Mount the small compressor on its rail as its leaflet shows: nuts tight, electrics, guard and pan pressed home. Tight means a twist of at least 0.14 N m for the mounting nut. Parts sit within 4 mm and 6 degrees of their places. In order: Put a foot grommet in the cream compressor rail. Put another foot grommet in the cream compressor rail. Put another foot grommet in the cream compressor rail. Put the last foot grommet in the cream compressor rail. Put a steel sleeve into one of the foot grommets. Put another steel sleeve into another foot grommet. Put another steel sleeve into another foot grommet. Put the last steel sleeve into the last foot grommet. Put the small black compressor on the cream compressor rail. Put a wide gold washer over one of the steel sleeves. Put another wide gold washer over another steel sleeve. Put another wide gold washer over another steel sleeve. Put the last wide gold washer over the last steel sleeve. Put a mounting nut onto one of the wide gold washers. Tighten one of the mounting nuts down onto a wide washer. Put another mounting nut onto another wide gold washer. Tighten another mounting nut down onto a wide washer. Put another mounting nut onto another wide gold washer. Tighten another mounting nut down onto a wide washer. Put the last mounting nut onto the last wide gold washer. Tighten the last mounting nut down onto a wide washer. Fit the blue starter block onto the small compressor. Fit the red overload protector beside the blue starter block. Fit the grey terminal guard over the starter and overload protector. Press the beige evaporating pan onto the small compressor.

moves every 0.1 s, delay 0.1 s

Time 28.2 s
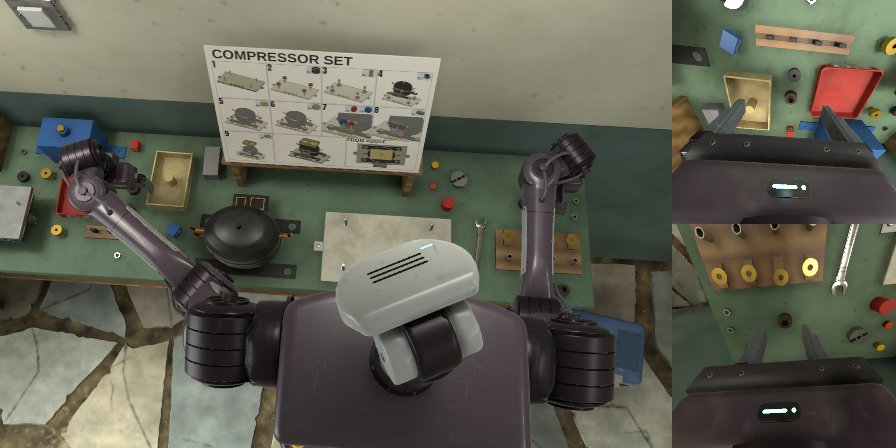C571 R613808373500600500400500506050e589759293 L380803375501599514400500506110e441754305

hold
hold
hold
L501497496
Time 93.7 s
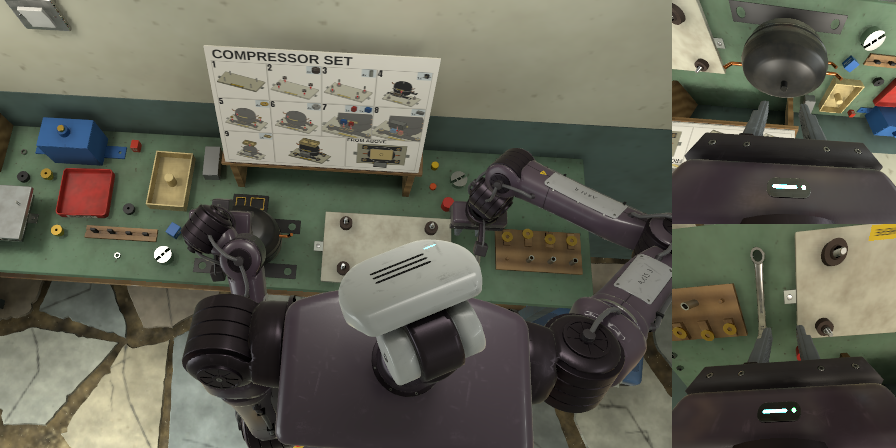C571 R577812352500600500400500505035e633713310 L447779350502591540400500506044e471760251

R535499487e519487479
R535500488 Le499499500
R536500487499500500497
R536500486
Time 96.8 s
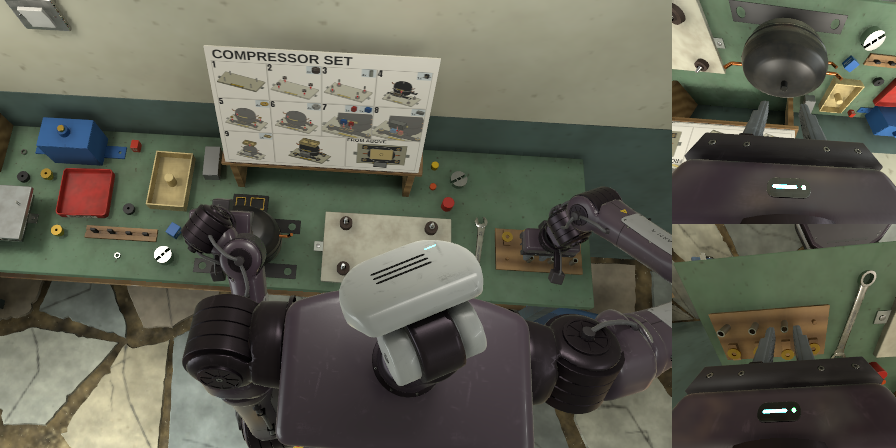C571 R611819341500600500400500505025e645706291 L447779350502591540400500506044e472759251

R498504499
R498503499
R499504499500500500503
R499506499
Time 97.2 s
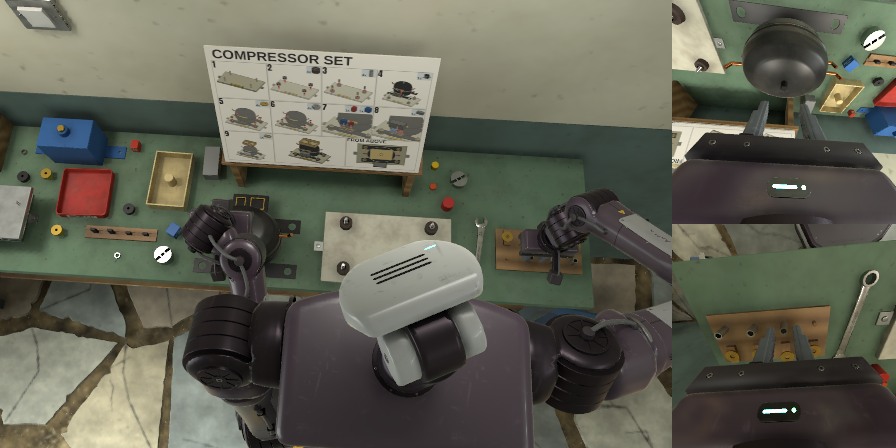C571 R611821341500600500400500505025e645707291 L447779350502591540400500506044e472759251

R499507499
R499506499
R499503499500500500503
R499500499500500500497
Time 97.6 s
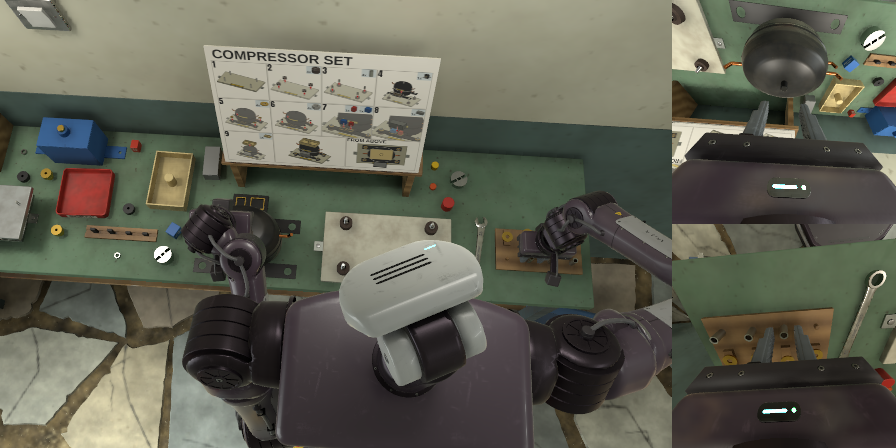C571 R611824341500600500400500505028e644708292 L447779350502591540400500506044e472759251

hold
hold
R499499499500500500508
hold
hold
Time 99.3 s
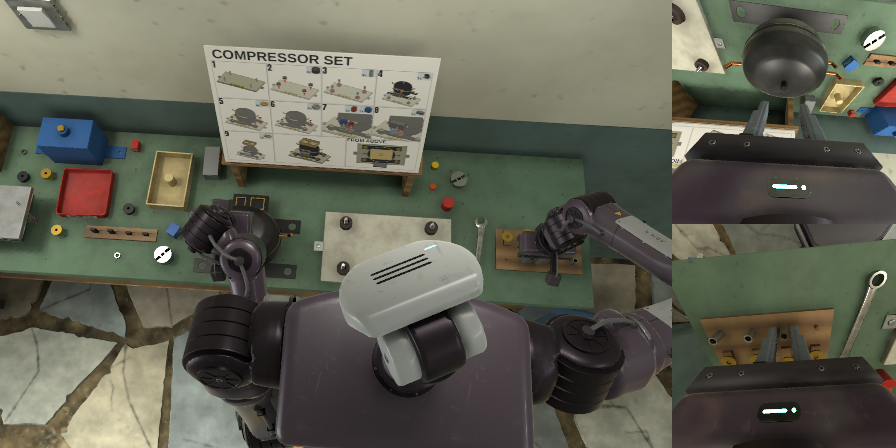C571 R611824341499600499400499505019e644708292 L447779350502591540400500506044e472759251

hold
R499499499500500500497
R499499499
R499499499500500500497
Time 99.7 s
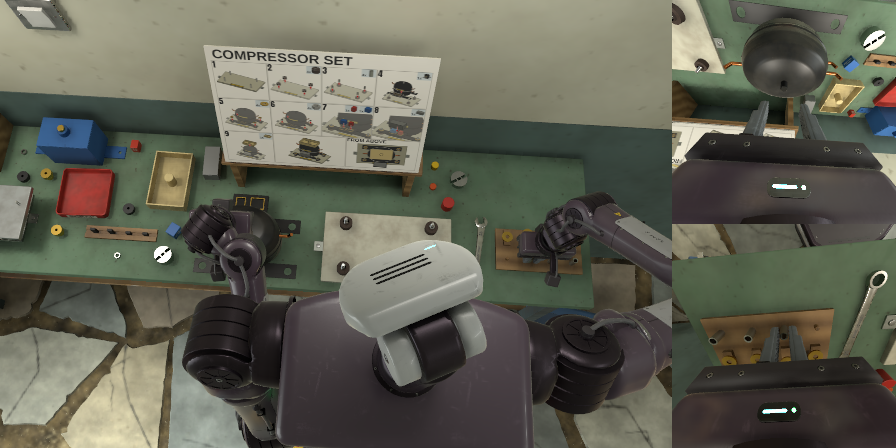C571 R611824341500600500400500505013e644708292 L447779350502591541400500506044e472759251

hold
R499499499500500500497
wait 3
R499491499
R499481499
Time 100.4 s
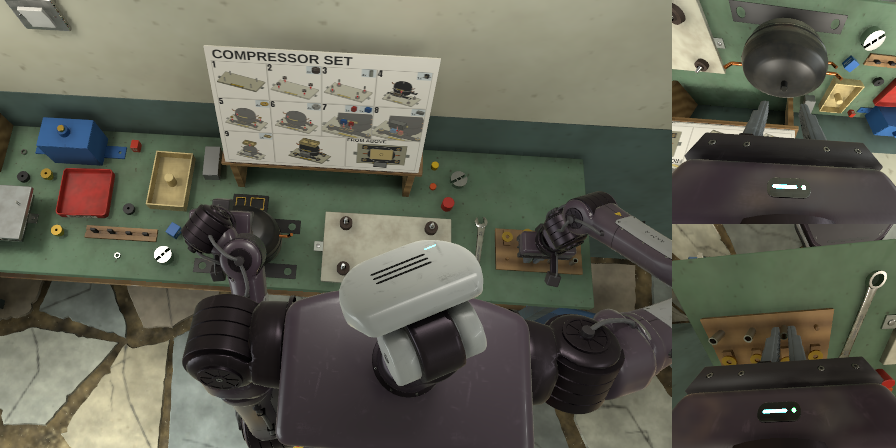C571 R611823341500600500400500505011e645707292 L447779350502591540400500506044e472759251

R499472500
R496468500
R486475502
R475486504
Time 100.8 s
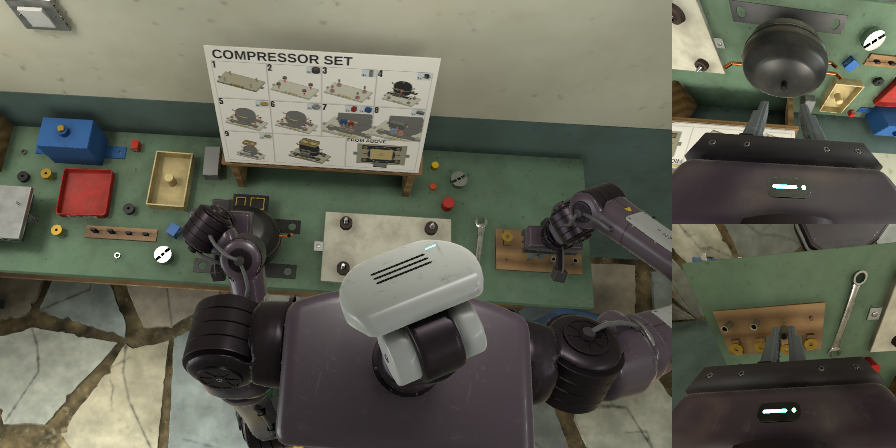C571 R611813341500600500400500505011e646704289 L447779350502591541400500506044e472759251

R467494506e492505521
R464498507
R463499507
R463499506
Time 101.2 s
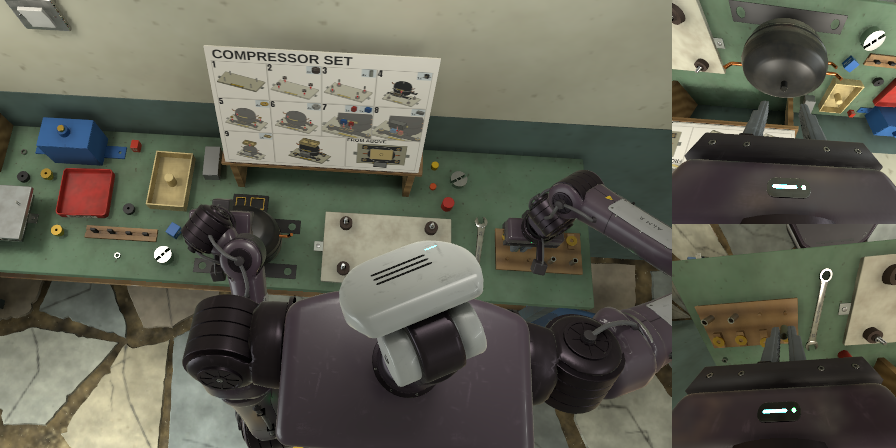C571 R598809344500600500400500505011e643706296 L447779350502591540400500506044e471760251

R464499506
R463499507
R463499507
R463499506
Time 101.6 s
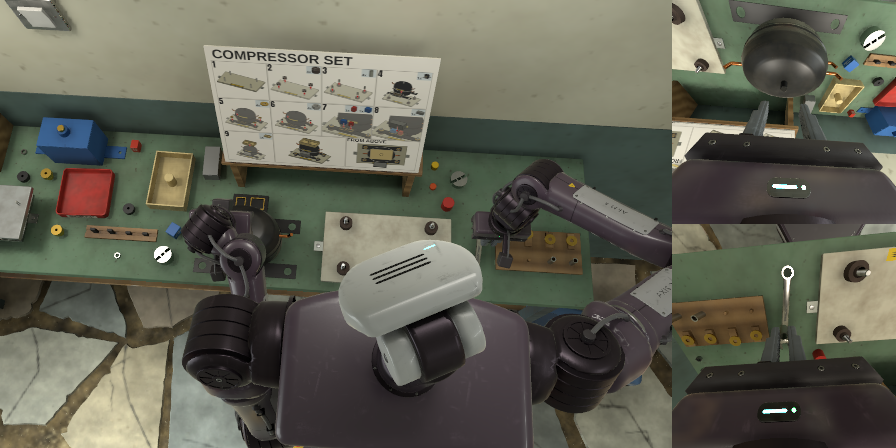C571 R581809347500600500400500505011e636711307 L447779350502591541400500506044e471760251

R463499506e477507525
R464498506
R464498507
R464499507
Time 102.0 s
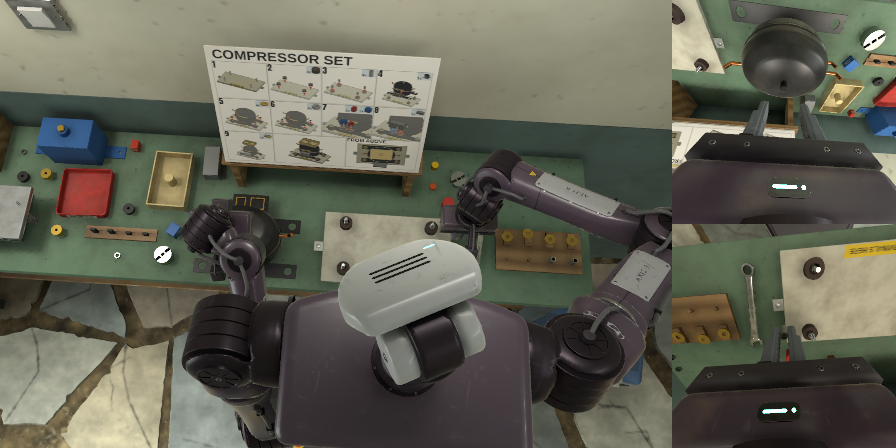C571 R565809350500600500400500505011e626715318 L446779350502591540400500506044e471759251

R464499506
R463498506
R463498506e468500520
R464498506e467493522
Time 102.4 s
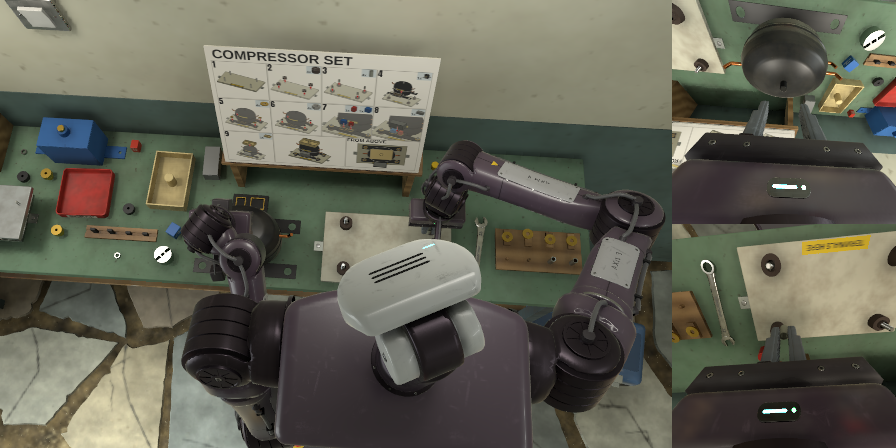C571 R547808354500600500400500505011e610718329 L446779350502591540400500506044e472759251

R464498507e467495519
R464499507e466500514
R464499507
R465498507
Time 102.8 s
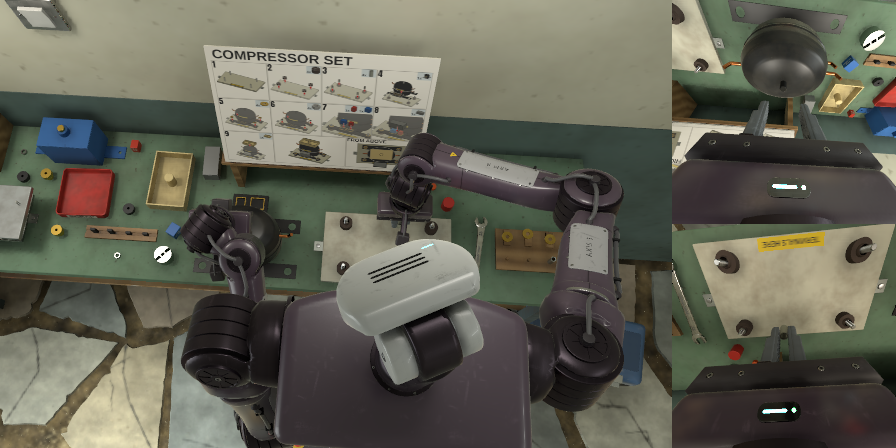C571 R530808358500600500400500505011e594717335 L446779350502591540400500506044e471759251

R465498506
R465499506
R465500506
R467501505
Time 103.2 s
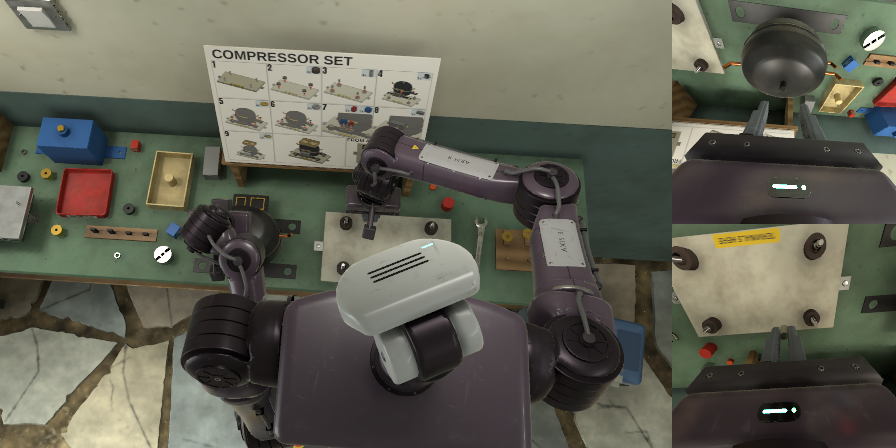C571 R514808361500600499400500505011e578718338 L446779350502591540400500506044e471759251

R476504503
R486508501
R495506499
hold
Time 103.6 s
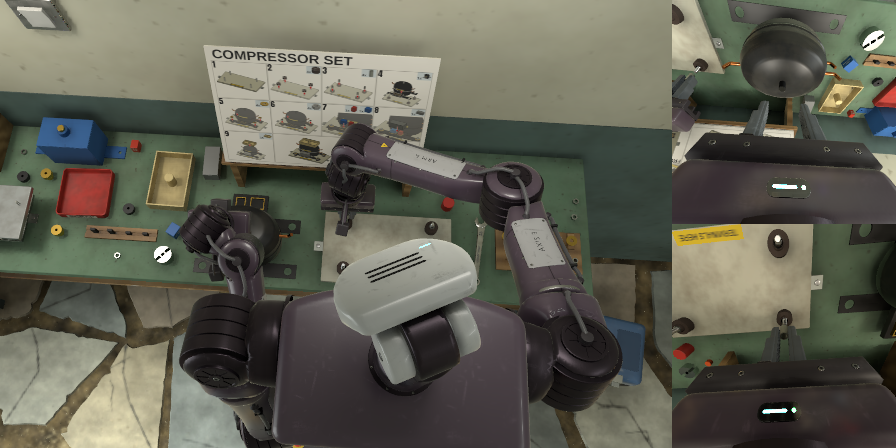C571 R504811363500600499400500505011e570719337 L446779350502591540400500506044e471759251

hold
hold
hold
hold
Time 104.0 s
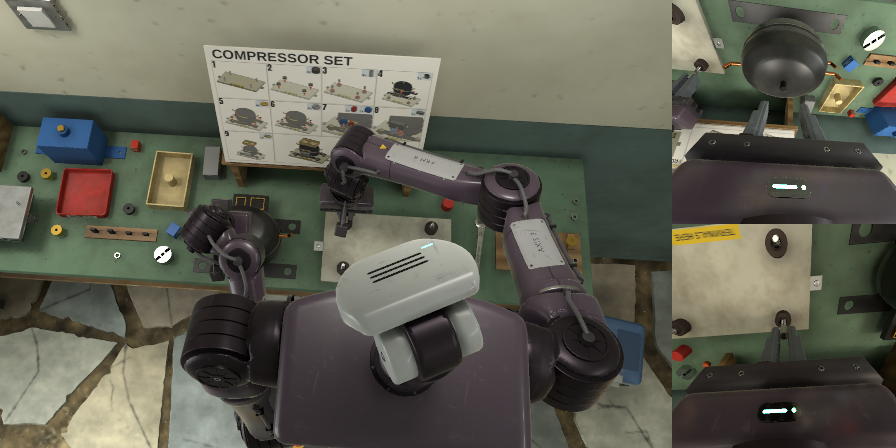C571 R505811363500600500400500505011e570719337 L446779350502591540400500506044e472759251

hold
R502499499
hold
hold
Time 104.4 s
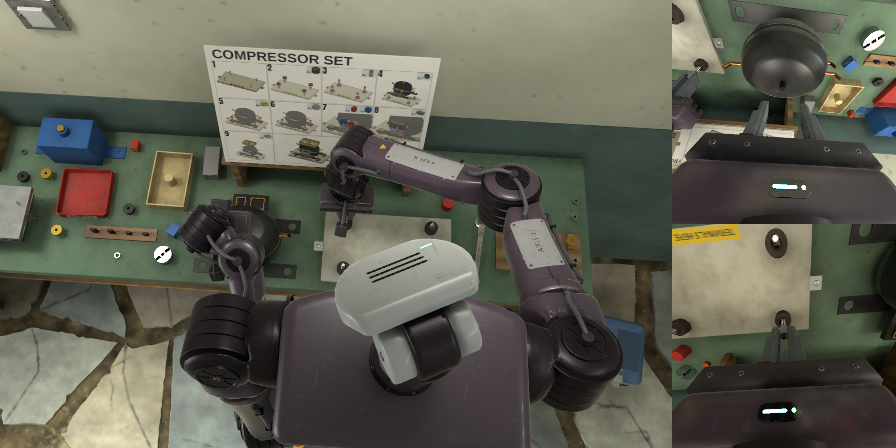C571 R505811363500600500400500505011e570719337 L446779350502591540400500506044e472759251

hold
R502501499
R503502498
R503502498
R502502499
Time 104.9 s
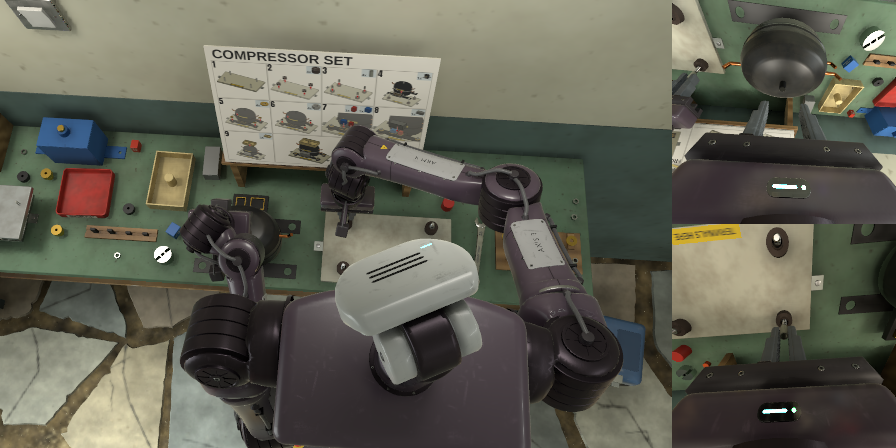C571 R505811362500600500400500505011e570719337 L446779350502591540400500506044e472759251

R501503499
R501504499
R501505498
R501508498
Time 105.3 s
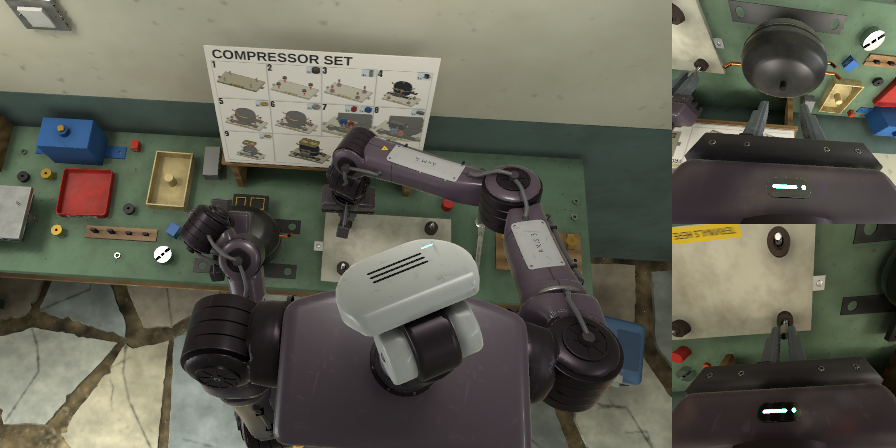C571 R505812362500600500400500505011e570720337 L446779350502591541400500506044e472759251

R501510499
R501510499500500500508
R501510498
R501509498
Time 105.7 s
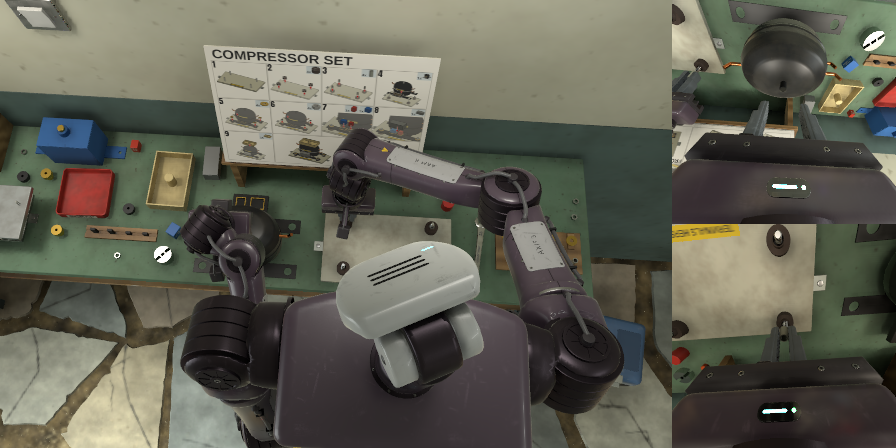C571 R505814363499600500400499505011e570721336 L446779350502591541400500506044e472759251

hold
hold
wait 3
R501499498
R501497498
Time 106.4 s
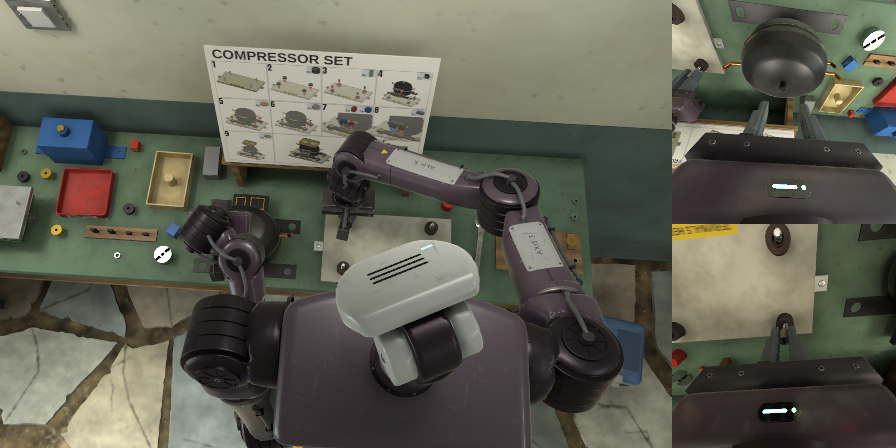C571 R505815363500600500400500505011e570721336 L446779350502591541400500506044e471760251

R500496498
R499497498e497495502
R499499498
R501501499
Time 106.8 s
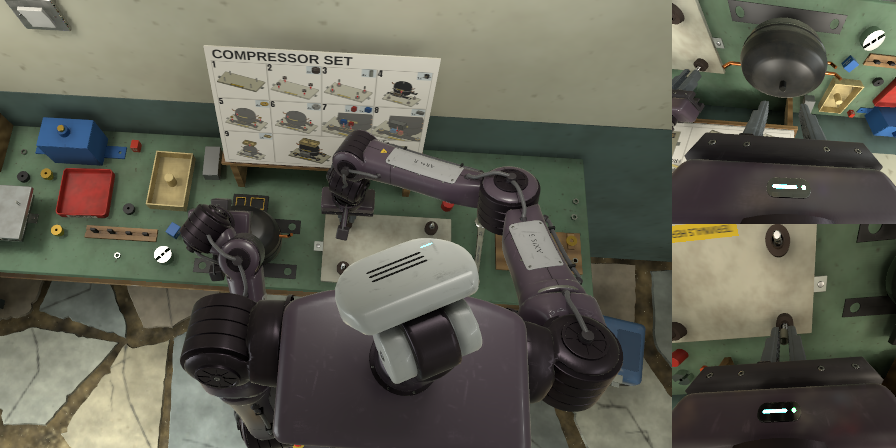C571 R505815362500600500400500505011e569720337 L446779350502591540400500506044e471759251

hold
hold
hold
R500500499
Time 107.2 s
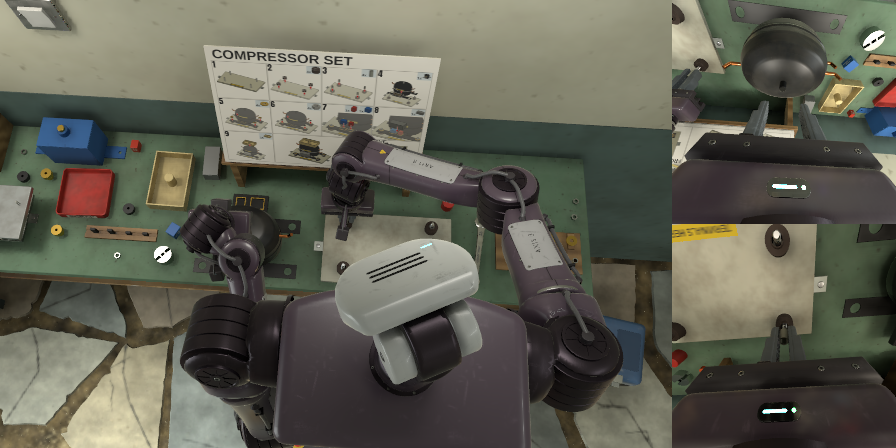C571 R505815362500600500400500505011e569720336 L446779350502591540400500506044e471759251

R500502499
R500502499
R501502499
R501502498
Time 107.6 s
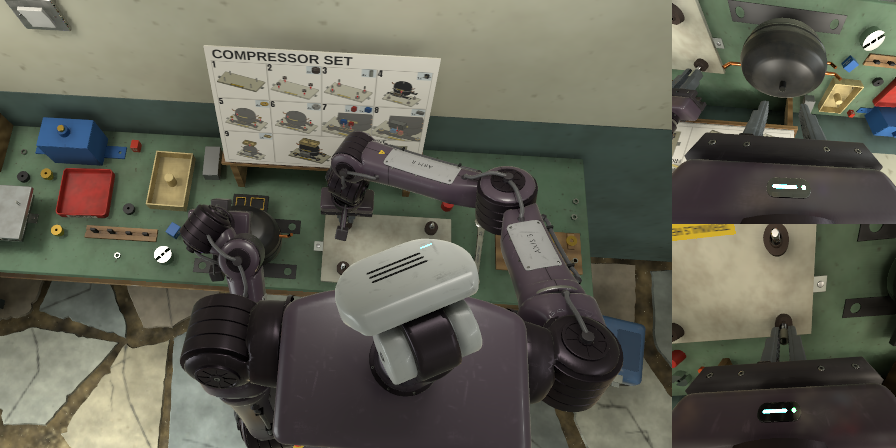C571 R505816362500600500400500505011e569721336 L446779350502591540400500506044e472759251

hold
hold
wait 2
R501502498
R502504499
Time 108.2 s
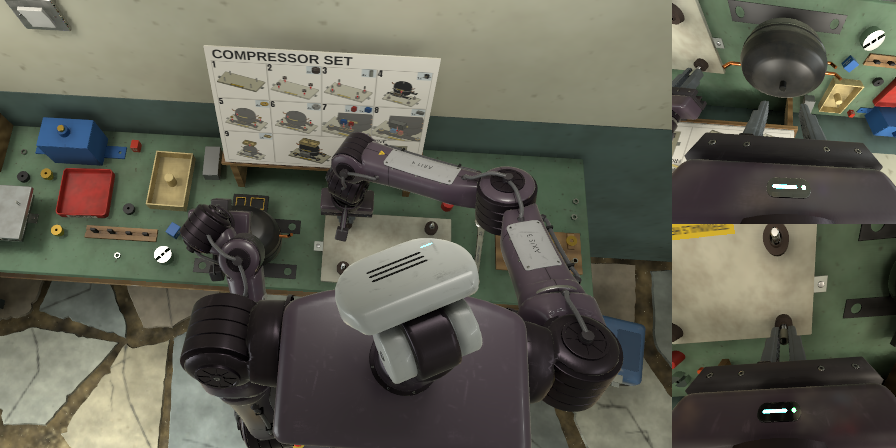C571 R505817362500600500400500505011e569721336 L446779350502591540400500506044e472759251

R502504499
R501503499
R501503499
R501503498
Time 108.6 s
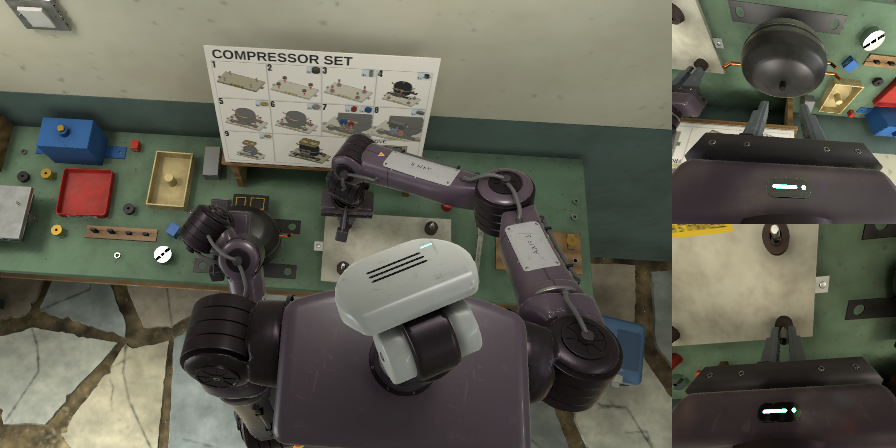C571 R505819362500600500400500505011e568722336 L446779350502591540400500506044e472759251

R501503498
R501504498
R501503498
R501502499
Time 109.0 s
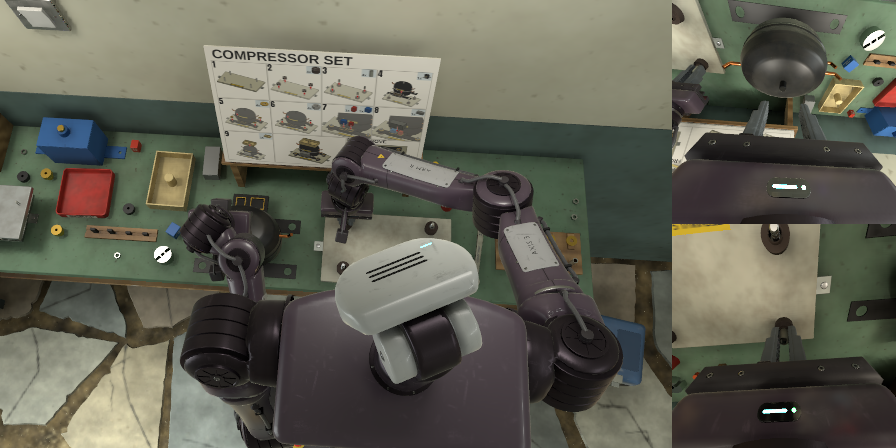C571 R505820362500600500400500505011e568722335 L446779350502591540400500506044e472759251

hold
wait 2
R502501499500500500515
R502501498500500500513
hold
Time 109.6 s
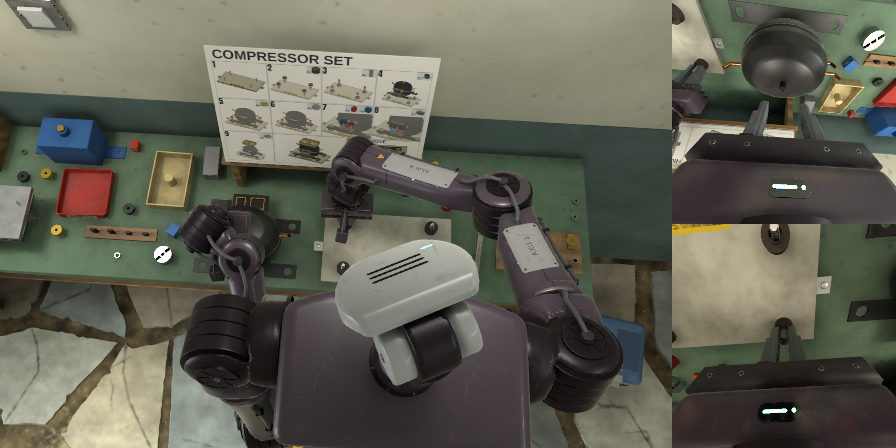C571 R505820362500600500400500505011e568722335 L446779350502591540400500506044e472759251

hold
hold
hold
hold
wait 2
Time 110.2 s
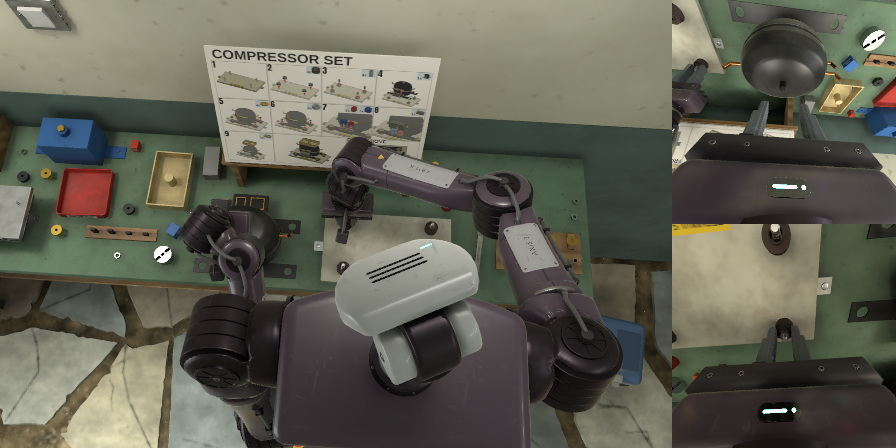C571 R505821362500600500400500505024e568723335 L446779350502591540400500506044e471759251

R500499500
hold
hold
hold
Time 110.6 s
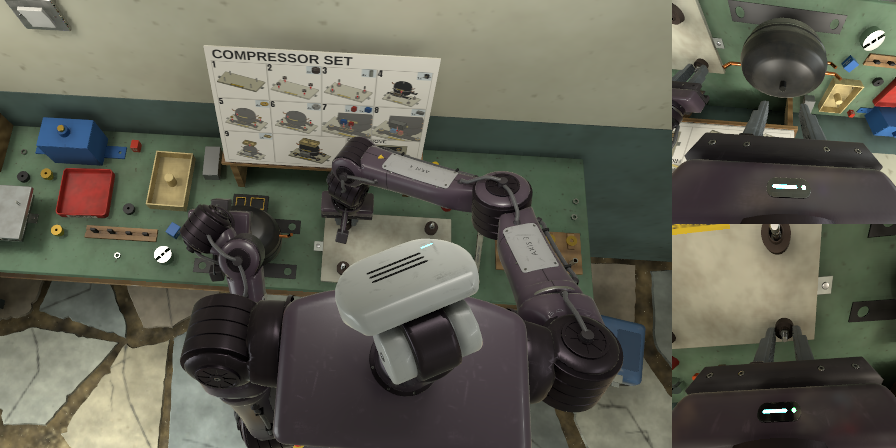C571 R505821362500600500400500505024e568723335 L446779350502591540400500506044e471759251

R501492499
R502484498
R508480498
R517481497
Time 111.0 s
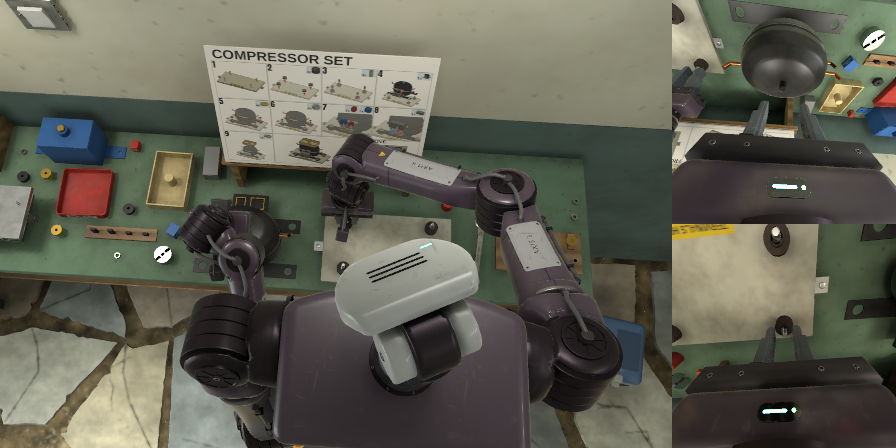C571 R506815362500600500400500505024e571721336 L446779350502591540400500506044e472759251

R527488494
R535496492
R538499492e535497498
R538500492
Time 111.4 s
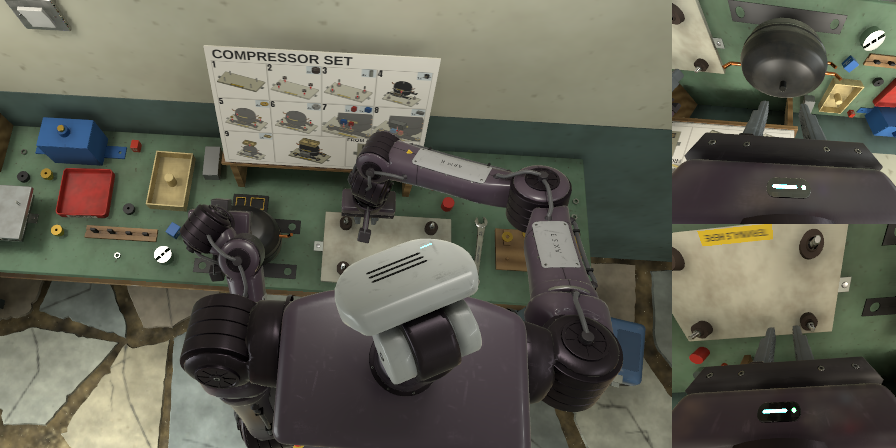C571 R520812360500600500400500505024e586719336 L446779350502591540400500506044e472759251

R537500492
R538500492
R538499492
R538500492
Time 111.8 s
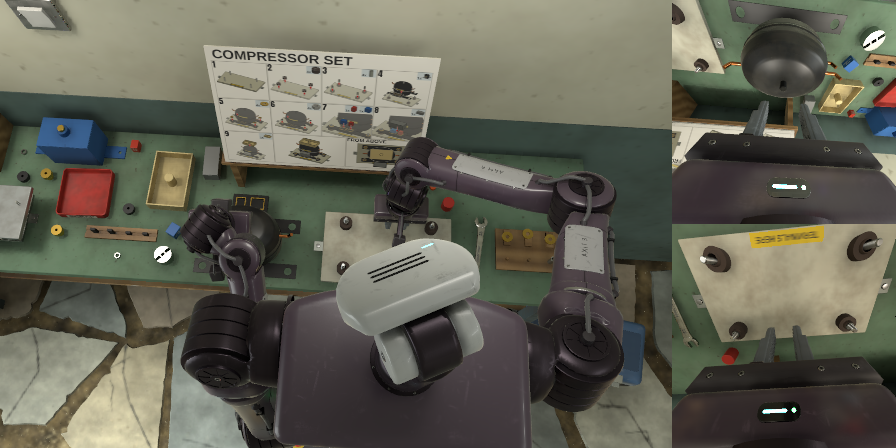C571 R537812357500600500400500505024e602718332 L446779350502591540400500506044e472759251

R538500492
R537500492e530492487
R537501492e528491486
R538500492
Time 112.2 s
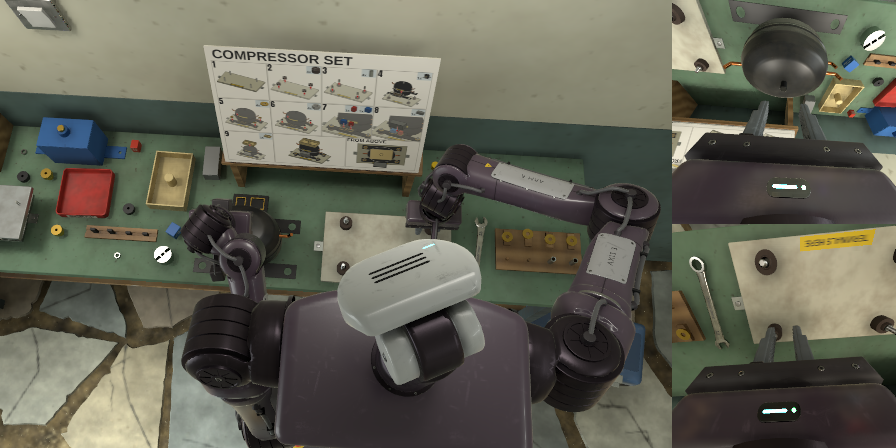C571 R554813353500600500400500505024e617715325 L446779350502591541400500506044e472759251

R537500491
R536500491
R536499492
R536499493
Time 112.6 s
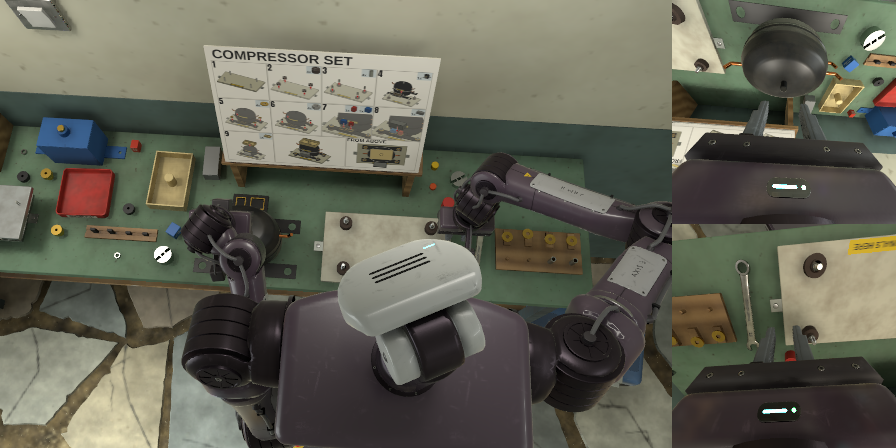C571 R571813350500600500400500505024e629712316 L447779350502591540400500506044e472759251

R536499493
R537499492e519488480
R537499492
R536498492
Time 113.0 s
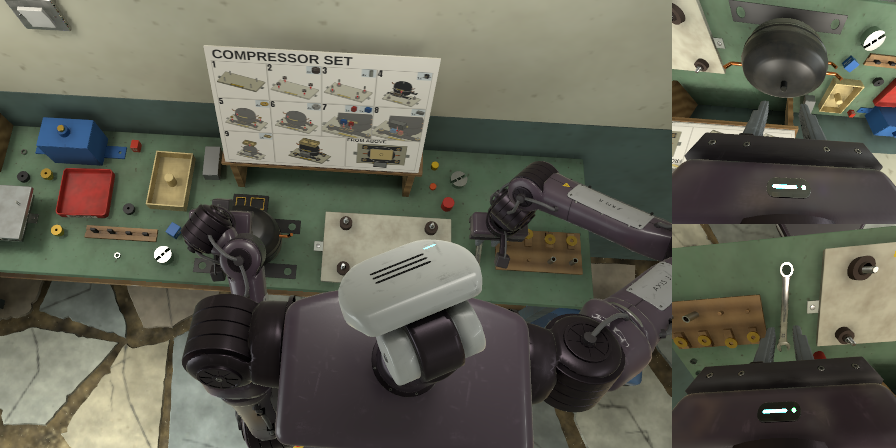C571 R588812347500600500400500505024e638707306 L447779350502591540400500506044e471760251

R536499491
R536499490
R537499491
R537499492
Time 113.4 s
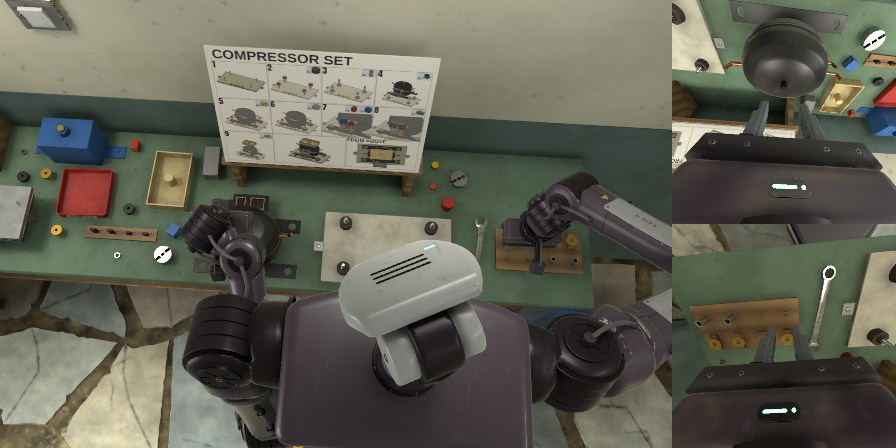C571 R604812343500600500400500505024e645703295 L447779350502591540400500506044e471760251

R536500493
R535500493
R531504494
R525509496
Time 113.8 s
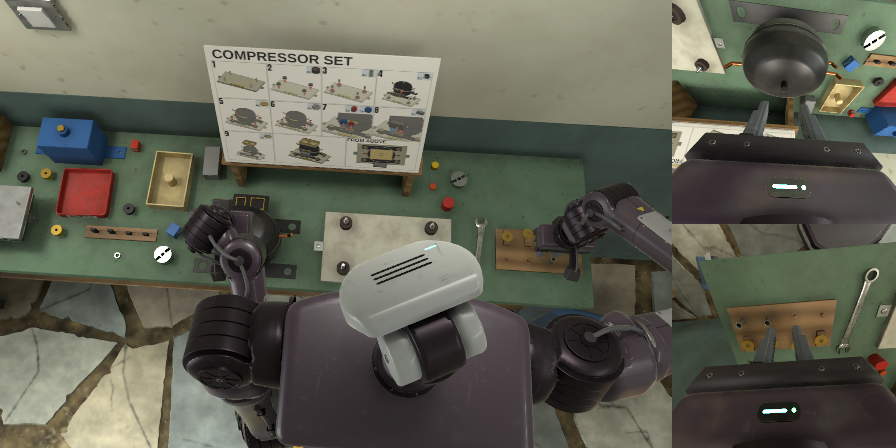C571 R619813341499600500400499505024e647701288 L447779350502591541400500506044e471760251

R515512497
R506513498
R500508499
hold
